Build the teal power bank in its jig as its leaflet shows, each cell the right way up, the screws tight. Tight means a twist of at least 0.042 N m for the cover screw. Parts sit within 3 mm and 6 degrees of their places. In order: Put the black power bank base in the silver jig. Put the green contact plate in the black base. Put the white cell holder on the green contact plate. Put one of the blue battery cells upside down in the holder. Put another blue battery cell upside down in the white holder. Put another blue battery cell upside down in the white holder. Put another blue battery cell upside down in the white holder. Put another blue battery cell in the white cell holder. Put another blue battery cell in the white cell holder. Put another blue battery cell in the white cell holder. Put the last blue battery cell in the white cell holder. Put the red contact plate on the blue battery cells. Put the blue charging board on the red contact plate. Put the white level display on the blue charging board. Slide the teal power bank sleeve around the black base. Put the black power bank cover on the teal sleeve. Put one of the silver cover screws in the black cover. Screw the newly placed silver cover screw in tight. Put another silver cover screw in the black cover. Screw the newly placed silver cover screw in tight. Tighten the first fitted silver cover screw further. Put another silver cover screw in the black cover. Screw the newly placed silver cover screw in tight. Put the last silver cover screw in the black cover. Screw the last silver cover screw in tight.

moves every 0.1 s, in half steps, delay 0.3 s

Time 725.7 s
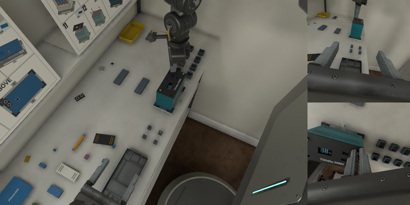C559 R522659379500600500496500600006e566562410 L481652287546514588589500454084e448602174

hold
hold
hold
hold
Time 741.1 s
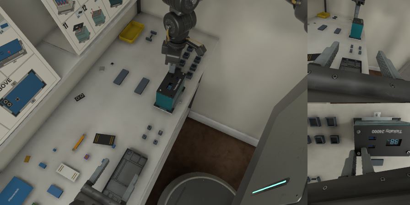C559 R522659379500600500480500402013e570578411 L481652287546514588589500454084e448602174

R500498500500436500500
R500500500500436500500
R502500499500436500500
R502500499500436500500
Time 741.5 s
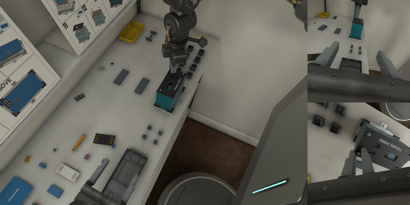C559 R522659379500600500525500403013e570578411 L481652287546514588589500454084e448602174

R500500500500436500500
R501500502500438500500
R500500500500436500500
R500500500500436500500
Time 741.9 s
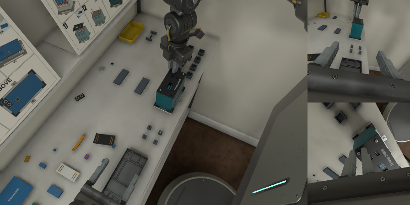C559 R522659379500600500566500425013e570577411 L481652287546514588589500454084e448602174

R500500500500436500500
R500500500500438500500
R500500500500436500500
R499500498500436500500
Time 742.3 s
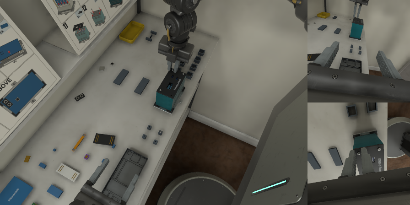C559 R522659379500600500593500463013e570577411 L481652287546514588589500454084e448602174

R499500498500436500500
R500500500500436500500
R500500500500438500500
R500500500500436500500
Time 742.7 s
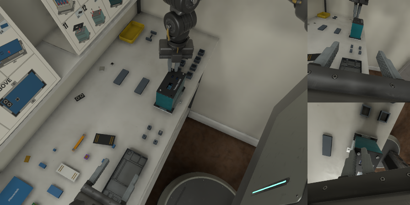C559 R522659379500600500600500508013e570577411 L481652287546514588589500454084e448602174

R500500500500436500500
R501498502500436500500
R501498502500436500500
R500500500500436500500
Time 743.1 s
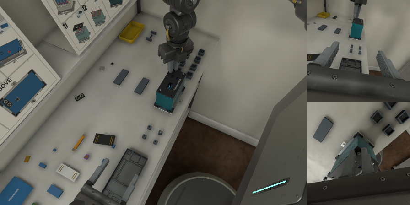C559 R522659379500600500586500552013e570576411 L481652287546514588589500454084e448602174

R500500500498436501500
R500500500498446501500
R502500499500470500500
hold
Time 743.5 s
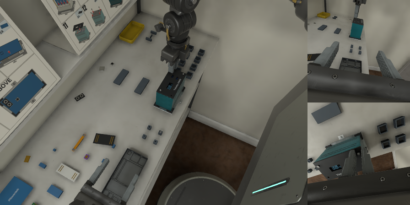C559 R522659380500600500553500585013e569576411 L481652287546514588589500454084e448602174

hold
hold
hold
hold
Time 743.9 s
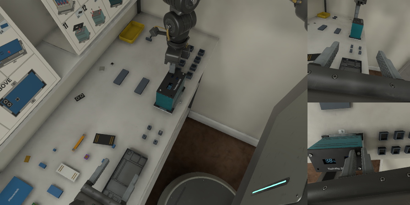C559 R522659379500600500530500595013e570575411 L481652287546514588589500454084e448602174

hold
R500500500500500500496
hold
hold
R500498500500500500497
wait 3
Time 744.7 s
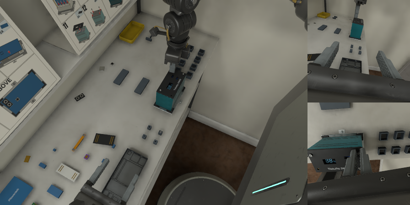C559 R522659379500600500531500595008e570575411 L481652287546514588589500454084e448602174

hold
R500498500501500502505
hold
hold
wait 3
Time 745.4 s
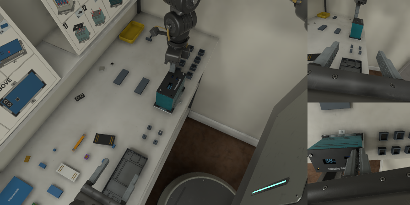C559 R522659379500600500531500595006e570576411 L481652287546514588589500454084e448602174

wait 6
R500498500500512500500
R500498500500544500500
R500498500500570500500
R500498500500582500500
R500498500500582500500
R500498500500582500500
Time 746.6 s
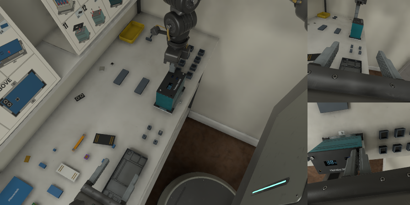C559 R522659379500600500543500590006e570576411 L481652287546514588589500454084e448602174

R500498500500582500500
R500498500500584500500
R500498500500582500500
R500498500500582500500
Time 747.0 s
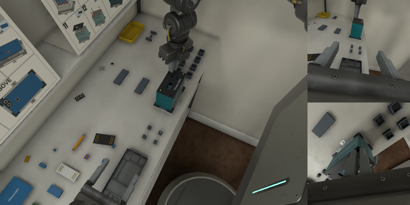C559 R522659379500600500586500551006e570578411 L481652287546514588589500454084e448602174

R500498500500582500500
R500498500500582500500
R500498500500584500500
R500498500500582500500
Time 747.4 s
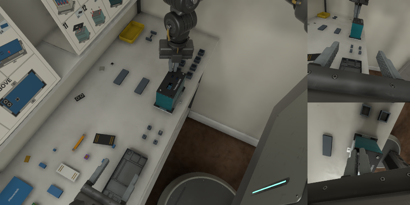C559 R522659379500600500600500494006e570578411 L481652287546514588589500454084e448602174

R500498500500582500500
R500498500500582500500
R500498500500584500500
R500498500500582500500
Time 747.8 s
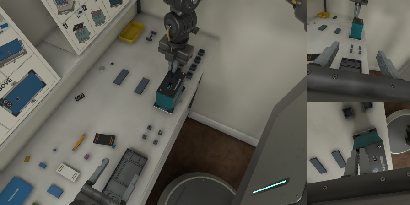C559 R522659379500600500579500439006e570578411 L481652287546514588589500454084e448602174

R500498500500582500500
R500498500500582500500
R500498500500582500500
R500498500500570500500
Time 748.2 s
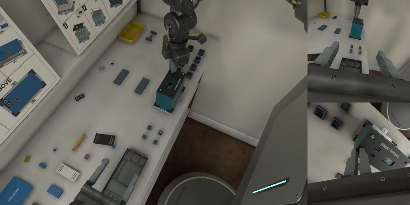C559 R522659379500600500531500405006e570578411 L481652287546514588589500454084e448602174

R500498500500538500500
hold
R500498500500502500500
hold
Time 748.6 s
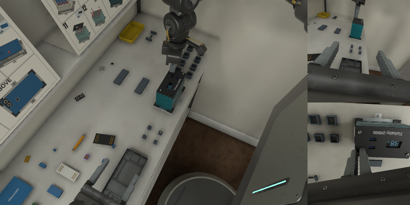C559 R522659379500600500475500403006e570578411 L481652287546514588589500454084e448602174

hold
R500500500500500500515
R500500500500500500507
hold
hold
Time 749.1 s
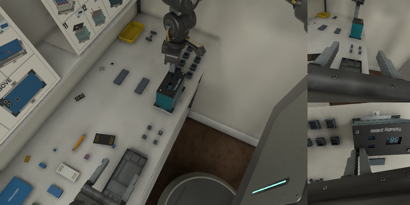C559 R522659379500600500469500405006e570578411 L481652287546514588589500454084e448602174

hold
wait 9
R500500500500490500500
R500500500500466500500
R500500500500446500500
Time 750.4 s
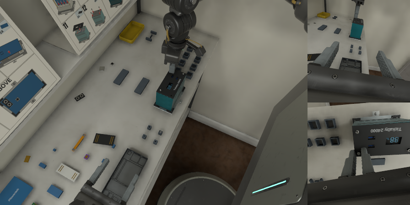C559 R522659379500600500469500405013e570578411 L481652287546514588589500454084e448602174

R502498499500438500500
R502498499500436500500
R500500500500436500500
R500500500500436500500
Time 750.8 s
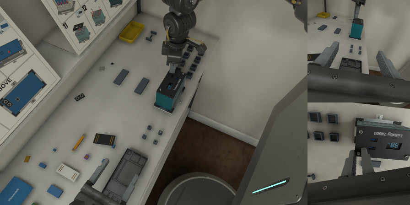C559 R522659379500600500490500400013e570578411 L481652287546514588589500454084e448602174

R500500500500436500500
R502500499500436500500
R502500499500436500500
R501500502500436500500
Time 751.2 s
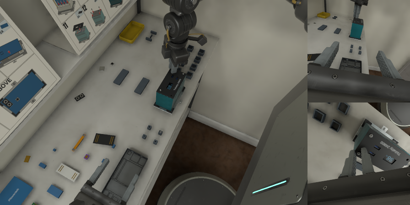C559 R522659379500600500536500407013e570578411 L481652287546514588589500454084e448602174

R501500502500436500500
R500500500500436500500
R499500498500436500500
R499500498500438500500
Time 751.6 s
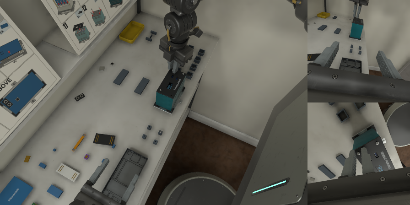C559 R522659379500600500574500433013e570577411 L481652287546514588589500454084e448602174

R500500500500438500500
R500500500500436500500
R500500500500436500500
R500498500500436500500
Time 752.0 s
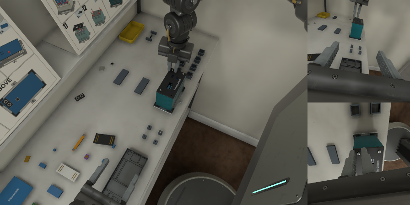C559 R522659379500600500596500473013e570577411 L481652287546514588589500454084e448602174

R500498500500436500500
R500500500501436502500
R500500500501436502500
R500500500500436500500
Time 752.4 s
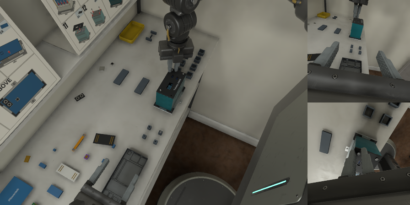C559 R522659380500600500598500519013e570576411 L481652287546514588589500454084e448602174

R500500500499436498500
R500500500500438500500
R500500500500436500500
R502500499500436500500
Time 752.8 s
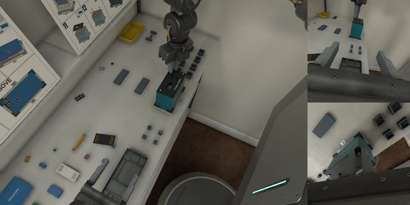C559 R522659379499600500579500561013e570576411 L481652287546514588589500454084e448602174

R502500499500446500500
R501498502500470500500
hold
hold
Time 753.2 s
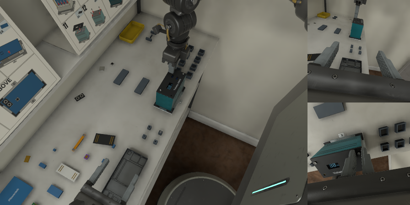C559 R522659379500600500543500590013e570576411 L481652287546514588589500454084e448602174

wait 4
R499500498500500500496
hold
R500500500
R500500500500500500497
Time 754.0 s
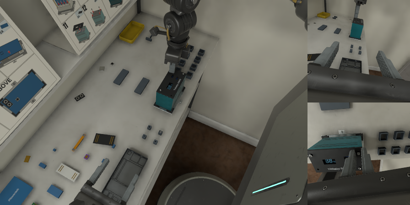C559 R522659380500600500531500595013e570575411 L481652287546514588589500454084e448602174

R500500500500500500497
hold
hold
hold
